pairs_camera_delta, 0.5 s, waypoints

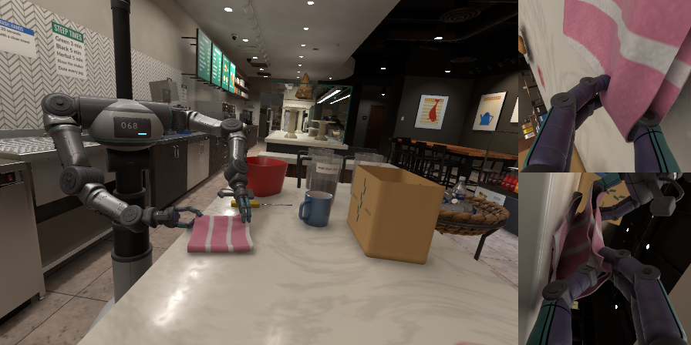R -164 118 643, 100 -6 -3, -5 -98 21, 0, tips 0 -5 97, 8 1 97, -8 1 98. L -36 129 652, 21 76 -61, -25 64 72, 0, tips 0 2 98, 8 0 97, -8 -1 97. Camera 1176, 8 -97 -22

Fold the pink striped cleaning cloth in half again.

R: position x=+2 y=+1 z=+0 rotation rx=+6.0 ry=+0.7 rz=+8.3 thumb thumb_x=+0 thumb_y=+18 thumb_z=-11 index index_x=+0 index_y=-14 index_z=-8 middle middle_x=+0 middle_y=-16 middle_z=-10 | L: position x=+1 y=+1 z=-3 thumb thumb_x=+0 thumb_y=-20 thumb_z=-13 index index_x=+0 index_y=+15 index_z=-8 middle middle_x=+0 middle_y=+13 middle_z=-8
